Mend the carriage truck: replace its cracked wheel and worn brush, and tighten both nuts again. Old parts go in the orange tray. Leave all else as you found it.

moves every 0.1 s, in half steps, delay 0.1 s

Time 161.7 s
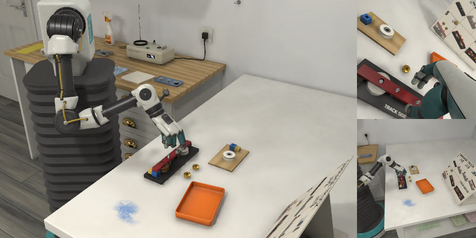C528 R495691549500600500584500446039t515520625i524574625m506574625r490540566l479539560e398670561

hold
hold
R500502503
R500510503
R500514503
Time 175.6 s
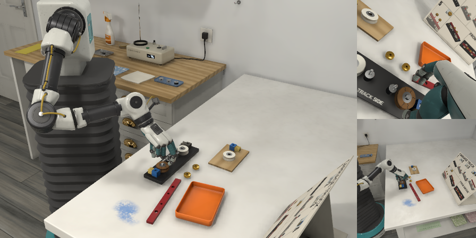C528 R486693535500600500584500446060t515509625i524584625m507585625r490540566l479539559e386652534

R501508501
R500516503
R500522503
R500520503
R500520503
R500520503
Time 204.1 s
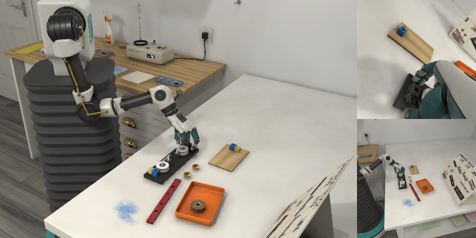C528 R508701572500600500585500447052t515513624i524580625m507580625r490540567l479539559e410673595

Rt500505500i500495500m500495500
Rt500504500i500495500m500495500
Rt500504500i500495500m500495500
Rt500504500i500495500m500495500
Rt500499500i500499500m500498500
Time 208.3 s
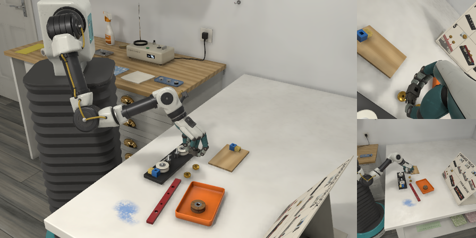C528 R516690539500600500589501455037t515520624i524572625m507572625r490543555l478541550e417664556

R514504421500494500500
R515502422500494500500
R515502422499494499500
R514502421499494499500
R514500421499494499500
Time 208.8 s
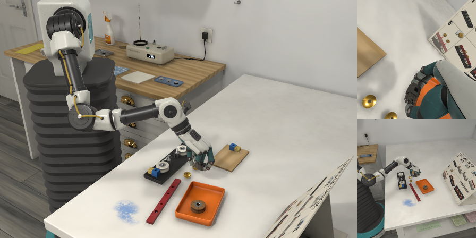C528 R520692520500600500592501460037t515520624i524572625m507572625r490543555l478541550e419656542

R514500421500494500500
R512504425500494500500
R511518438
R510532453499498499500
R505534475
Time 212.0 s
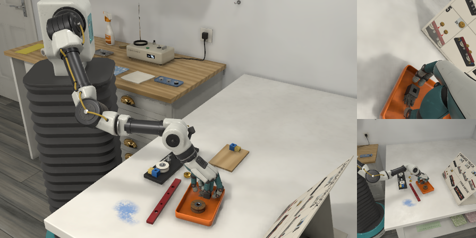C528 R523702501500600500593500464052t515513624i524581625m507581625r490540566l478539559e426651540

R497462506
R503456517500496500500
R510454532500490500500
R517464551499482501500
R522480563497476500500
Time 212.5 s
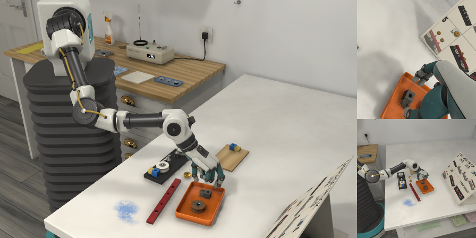C528 R525693506500600500595500469052t515513624i524581625m507581625r490540566l479539560e425650539

R523492571497472500500
R520496571496470501500
R520494571496468501500
R520494571496468501500
R522492569496470499500
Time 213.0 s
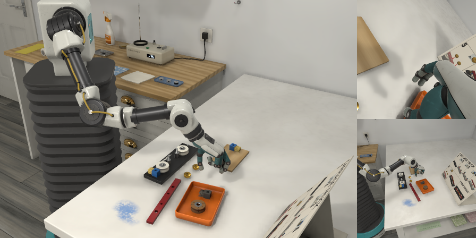C528 R531692522499600496600500494052t515513624i524581625m507581625r490540566l479539560e430653546

R520494571497470500500
R522492569496470499500
R520492571496470499500
R519492572496470499500
R520492571497470500500
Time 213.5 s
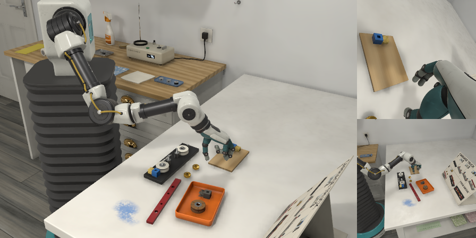C528 R536691539501600493598500519052t515513624i524581625m507581625r490540566l479539560e435656555

R524496566496466499500
R529500562496464499500
R532502559496464499500
R533502561496464499500
R533500561496464496500
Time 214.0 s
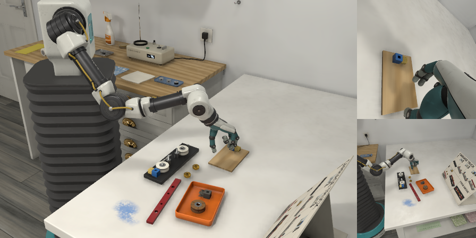C528 R543692553505599490589501546052t515513624i524581625m507581625r490540566l479539560e445654564

R534500562496464496500
R534500559496464496500
R533500561496464496500
R532500559496464496500
R529502556496466496500
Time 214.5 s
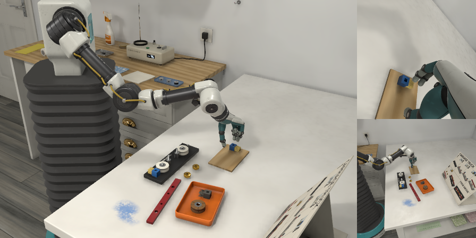C528 R552693567511599489571500571052t515513624i524581625m507581625r490540566l479539560e455648573

R520514539497474497500
R510524521499484499500
R503520506500492500500
hold
hold
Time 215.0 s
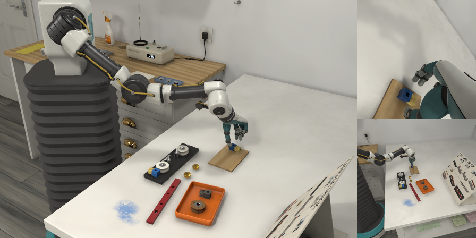C528 R556697573513599489560500580052t515513624i524581625m507581625r490540566l479539560e460643576

R496496501
hold
R497500503t500505500i500495500m500495500
R497508503
R497516503t500505500i500495500m500495500
R497518503t500501500i500499500m500499500
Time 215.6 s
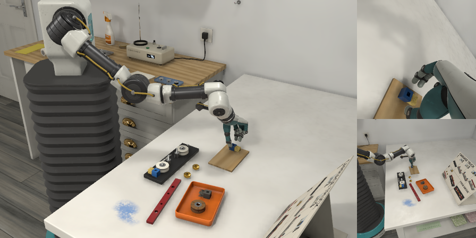C528 R556699573513599489561501580043t515518624i524576625m507576625r490540566l479539560e460643576

R496518501t501505499i500497499m500497499r500500499l500501499
R496518501t500501500i500499500m500499500r500499500l500501500
R496514501t500505500i500497500m500496500r500500499l500500499
Rt500501500i500500501m500499500r500500501l500499500
Rt500499500
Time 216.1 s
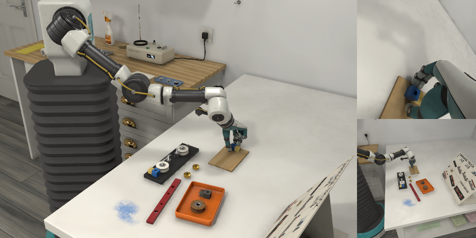C528 R555704573513599489561501579035t515522624i524573625m507572625r490540566l479539559e461642577

Rm500501500l500500501
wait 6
Rt500504500i500493499m500495500
hold
Ri500494499m500495500
Rt500503500i500496500m500495500
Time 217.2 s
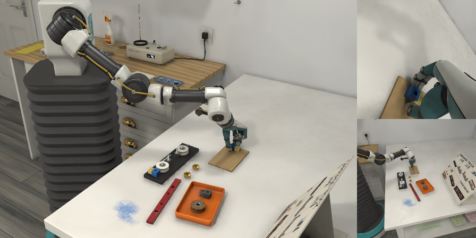C528 R555704573513599489561500580030t515523624i524568625m507569625r490540567l479539560e461642577

Ri500496500m500495500
Rt500503500m500495500
Rt500503500i500496500m500495500
Rt500503500i500496500m500495500
Rt500499500i500496500m499500500
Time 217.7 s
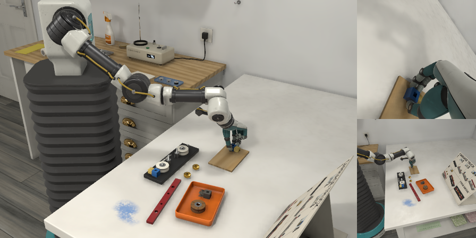C528 R555703573513599489561500580020t515527624i524562625m507562625r490540567l479539560e461642577

Rt500501500i499500500m500499500r500500499
Rt500506499i499499500m500497499l500500499
Rt501511498i499498499m500495498r500500497l501500497
Rt501512497i500496498m500495497r500500497
Ri500495498r500500497l501501497
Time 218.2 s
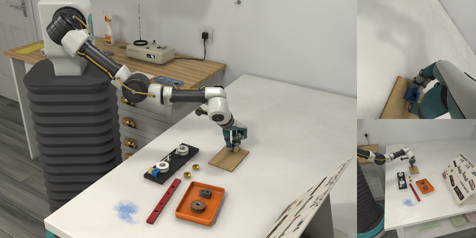C528 R555703573513599489561500580018t515528624i523561625m506561625r490540564l479539558e461642577

Rt500511498i499494499m499493498r500500497l501500497
Ri499494499r500500497l500500498
Rr500500497l500500498
hold
Rr500501497l500501498
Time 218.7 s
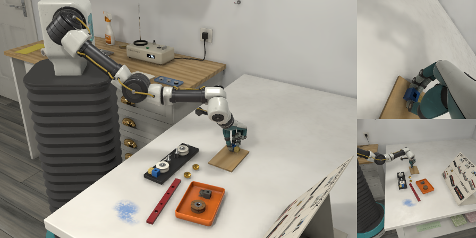C528 R555703573513599489561500580018t515528625i524560625m506560626r490540560l479540554e461642577

hold
R497490503
R497482503t501512496r499501498l500501499
R497476503
R497476500500502500500
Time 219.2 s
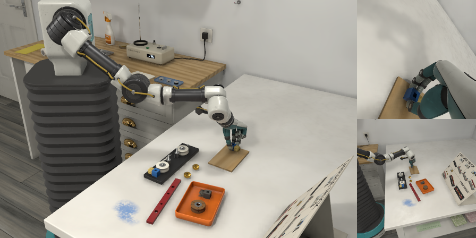C528 R556701573513599489561500580018t515528624i524560625m506560626r490541557l478541552e460643577

R493484501500514500500t501512497m500494497r500502499l500501499
R489490503500528500500
R483496506500538500500
R483494506500540500500
R483496506499540499500
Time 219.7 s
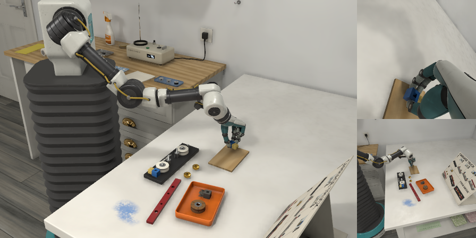C528 R553700573510599487577501564018t515528624i524560625m506560625r490543556l478542551e454651579

R486496506499540499500
R486498506500540500500
R487496504500540500500
R484496504500540500500
R484494504499540499500
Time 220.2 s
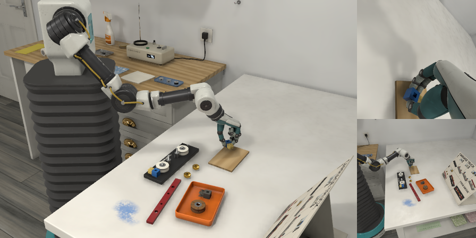C528 R550699574506599484593500536018t515528624i524560625m506560625r490543556l478542551e447657584

R484496504499538499500
R484496504500538500500
R483498506499540501500
R484496504499540501500
R484496504500540500500
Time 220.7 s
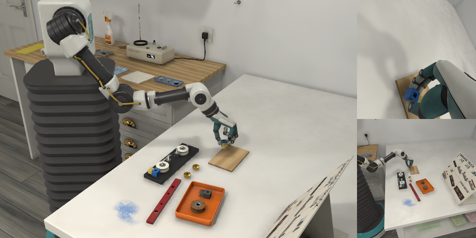C528 R546699574500599483600500503018t515528624i524560625m506560625r490543556l478542551e444660591

R486498503500538500500
R484498504500538500500
R484498504499538501500
R483496503497540500500
R484496504497540500500
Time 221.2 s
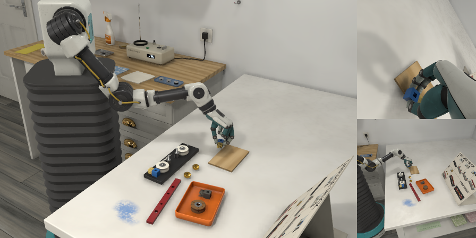C528 R543699575495599484596500471018t515528624i524560625m506560625r490543556l478542551e443660596

R484496504500540500500
R484496504500540500500
R484496502500540500500
R484496502499540501500
R486496503500538500500
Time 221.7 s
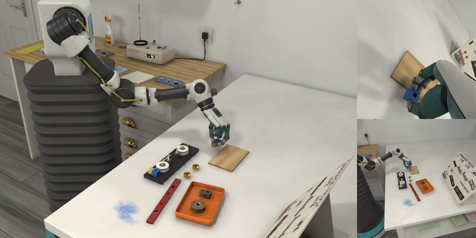C528 R539699575490599487581500441018t515528624i524560625m506560625r490543556l478542551e445658600

R486496503500538500500
R484496502500540500500
R484496502499540501500
R484498504499540501500
R484500504500536500500
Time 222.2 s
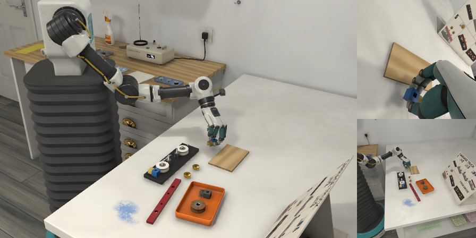C528 R536700575486598490557500418018t515528624i524560625m506560625r490543556l478542551e448655603

R492502503500528500500
R494510500500516500500
R497514500499510501500
R497516500500506500500
R499510501500504500500
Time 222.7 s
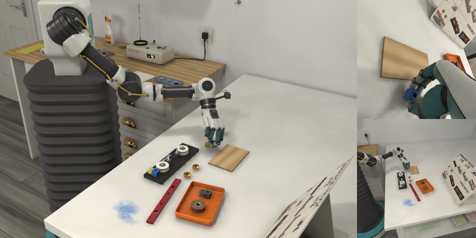C528 R535703575484598493544500410018t515528624i524560625m506560625r490543556l478542551e451653603

R499506501
R499502504
R497502503t500512497m500495498
R497500503
hold
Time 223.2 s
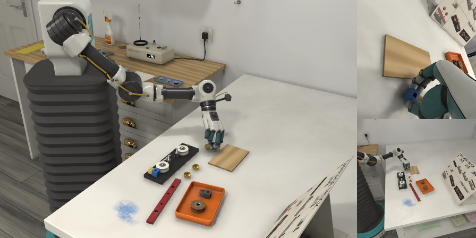C528 R535704576484598493543500410018t515528624i524560625m506560625r490543556l478542551e451653603

hold
hold
R499498501
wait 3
Rt500506499i500497499m500497499
Rt501500500i500499500m500499500
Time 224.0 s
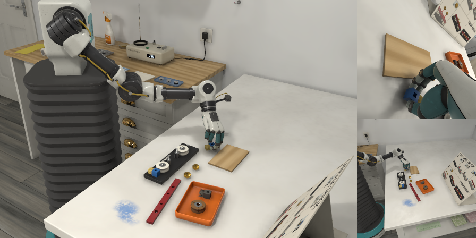C528 R535705576484598493543500410018t515528624i524560625m506560625r490543556l478542551e451653603

Rt500498500i500502500m500502500
Rt500496500i500505500m500504500
Rt500491500i500514500m500514500r500499502l500499501
Rt500486500i500518500m500518500r500497503l501497503
Rt500491500i500513500r500499505l500499503
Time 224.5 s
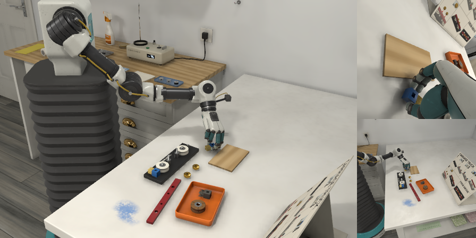C528 R535705575484598493543500410035t515520624i524571626m507570626r490542557l478541551e451653603

Rt500496500r500499504l500500504
Rl501499505
Rr500500502l500500503
Rr500500502l500500502
Rr500500502l500500502
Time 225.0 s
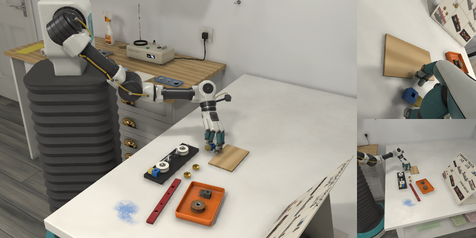C528 R535705576484598493543500410051t515513624i524579625m507580626r490541563l478540558e451653603

Rr500500502l501499502
Ri500502500r500500502
Rr500500502
hold
R499488501500498500500
R497480503500494500500
R497474503500492500500
R497478503500490500500i500499500
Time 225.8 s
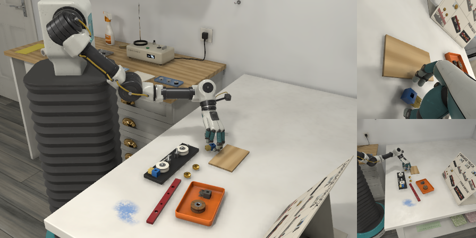C528 R535703576484598493546501411052t515513624i524581625m507580626r490541566l479539560e450653603

R499484501500480497500
R496490501501468496500
R494494500501460496500
R494496500503460497500
R494496500503460497500
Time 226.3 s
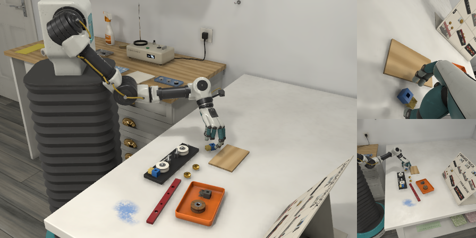C528 R535700575488599490564500423052t515513624i524580625m507580626r490541566l479539560e443659602

R496494501504460496500
R496494501504458496500
R496494501504458496500
R494496500503458497500
R494496500504460499500
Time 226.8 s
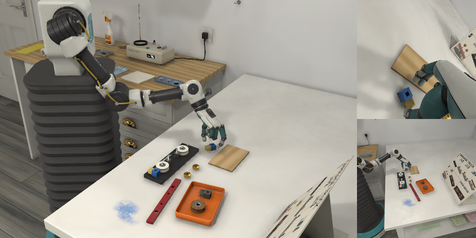C528 R534700575494599490586500450052t515513624i524580625m507580626r490541566l479539560e436664598

R494496500504460499500
R496496501506460497500
R494496500506458497500
R494496500504458499500
R496496499506460500500
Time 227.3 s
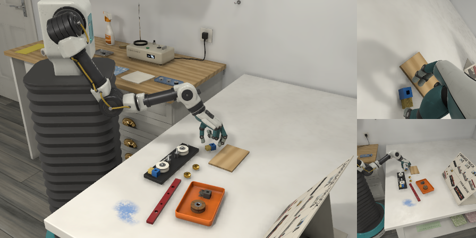C528 R533700575499600493598500482052t515513624i524580625m507580626r490541566l479539560e432666591

R496496499506460500500
R496496499506460500500
R494496500506458500500
R496496501506458500500
R497494500506460500500
